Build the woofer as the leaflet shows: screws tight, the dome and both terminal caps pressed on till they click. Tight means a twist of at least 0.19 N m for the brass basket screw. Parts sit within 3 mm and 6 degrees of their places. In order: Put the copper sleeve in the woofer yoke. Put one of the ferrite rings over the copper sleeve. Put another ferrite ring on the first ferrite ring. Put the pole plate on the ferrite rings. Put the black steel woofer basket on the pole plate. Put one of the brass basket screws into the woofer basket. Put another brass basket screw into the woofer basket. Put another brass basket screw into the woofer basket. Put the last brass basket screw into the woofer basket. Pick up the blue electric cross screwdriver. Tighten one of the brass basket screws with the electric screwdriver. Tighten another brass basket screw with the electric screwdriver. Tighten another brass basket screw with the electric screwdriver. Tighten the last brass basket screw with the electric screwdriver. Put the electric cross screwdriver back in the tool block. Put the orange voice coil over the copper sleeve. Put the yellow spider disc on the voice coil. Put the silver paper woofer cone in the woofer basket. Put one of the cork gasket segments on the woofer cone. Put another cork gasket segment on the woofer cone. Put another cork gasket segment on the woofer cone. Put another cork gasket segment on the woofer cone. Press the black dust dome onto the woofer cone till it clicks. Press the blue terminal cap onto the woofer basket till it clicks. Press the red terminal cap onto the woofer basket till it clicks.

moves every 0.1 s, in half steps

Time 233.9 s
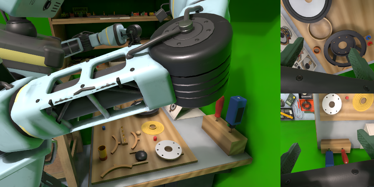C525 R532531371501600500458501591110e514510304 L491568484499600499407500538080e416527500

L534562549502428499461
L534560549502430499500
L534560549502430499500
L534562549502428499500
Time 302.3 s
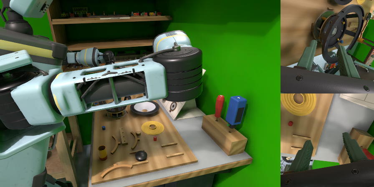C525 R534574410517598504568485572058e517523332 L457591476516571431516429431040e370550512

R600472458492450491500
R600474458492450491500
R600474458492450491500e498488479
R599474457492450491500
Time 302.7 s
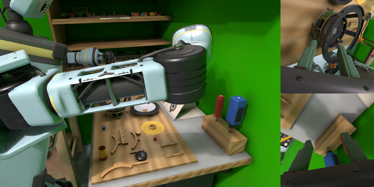C525 R556568401521598505535488593058e517521326 L457591476516571431516429431040e370550512

R599472457490450490500
R600472458489450491500
R600474458488450489500
R598476459488450489500
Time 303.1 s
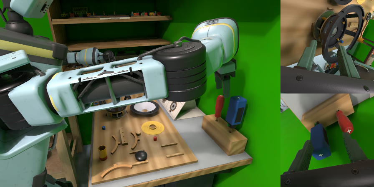C525 R577562391526596506498495600058e517520327 L457591476516571431516429431040e370550512

R586484463490456490500
R562498474493468493500
R537508487495480496500
R514506495
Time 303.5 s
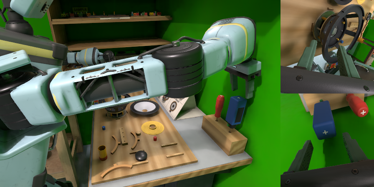C525 R589562386528596507477500597058e517520332 L457591476516571431516429431040e370550512

R503502501
hold
hold
hold
R500522500499496503500 L502510489
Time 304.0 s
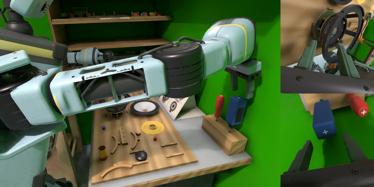C525 R589562386528596507477500597058e517520332 L457591476516571431516429431040e370550512

R498544501501492504500 L502522479
R498562501 L505528475
R500566500 L505526475
R498566501 L501524477
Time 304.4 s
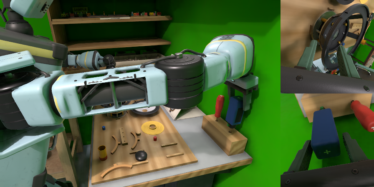C525 R589576386526596508474499597058e517526331 L458597470516571431516429431040e371553512

R497560499 L502520482
R499540498 L502512489
R500520500
hold
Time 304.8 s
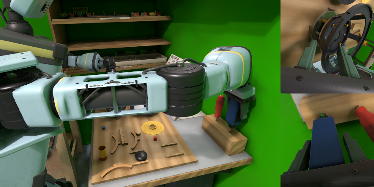C525 R589583386526596508474499597058e518530330 L458599468516571431516429431040e371554511

R498502501
R500500500500500500460 L498500501500500500460
R502500499500500500460
R500500500500500500460 L500500500
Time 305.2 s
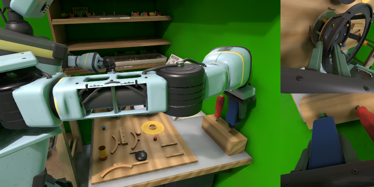C525 R589583386526596508474499597042e518530330 L458599469516571431516429431015e371554511

R499500503501500502490
R499500503501500502490
R498500501501500502490
hold
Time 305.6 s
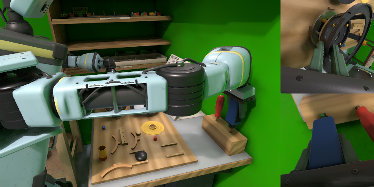C525 R589583386526596507474500597042e518530330 L458599469516570431516429431014e371554511

R498500501
hold
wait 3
R498470501
R498438501
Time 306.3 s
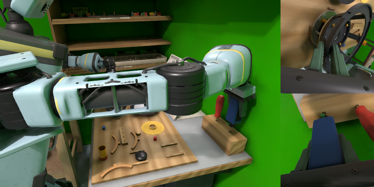C525 R589580386525596507474499597042e518529330 L458599469516570430516429432014e371554511

R498406501
R492400506
R465420519
R433452534499500498500e496468476
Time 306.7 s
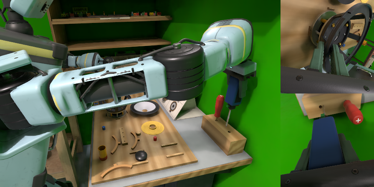C525 R583562389525596508474499597042e517521331 L458599469516570431516429432014e371554511

R415476542
R408484546
R406490547
R406488547
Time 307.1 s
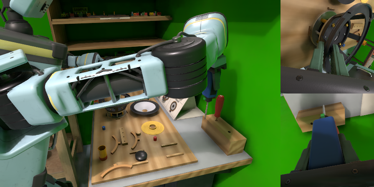C525 R564559399526596508474499597042e516518326 L458599469516570430516429432014e371554511

R405488548
R405490548
R406490547500500500500
R406488547e495480528
